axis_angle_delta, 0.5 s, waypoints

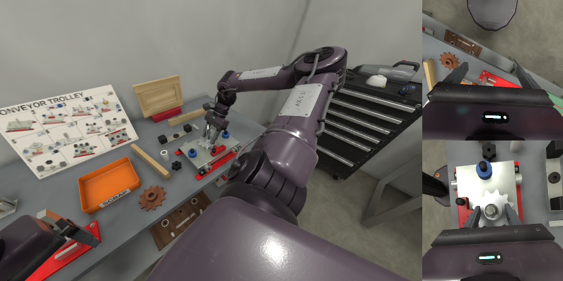R 340 -523 83, 20 46 -87, 92 -40 0, 55. L 319 29 223, 0 0 -100, 0 100 0, 110. Camera 92 -77 537, 34 -65 -68, -89 -46 0

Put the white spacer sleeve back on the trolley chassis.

right position: 0.9 0.9 12.1; rotation: -0.93 0.35 0.09 2.4
left position: 0.0 0.0 0.0; rotation: -0.76 -0.61 0.23 0.1
